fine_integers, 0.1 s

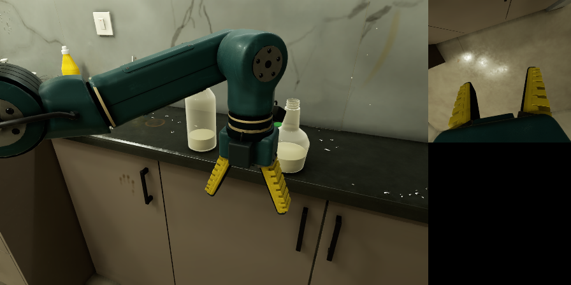R 236 -279 91, 0 0 -100, 0 -100 0, 92. Camera -112 -379 391, 81 37 -46, 40 -91 -2
23568,-27905,9104,31415,1,1,9192

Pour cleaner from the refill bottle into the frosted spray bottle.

23568,-27905,9104,31415,1,1,9192
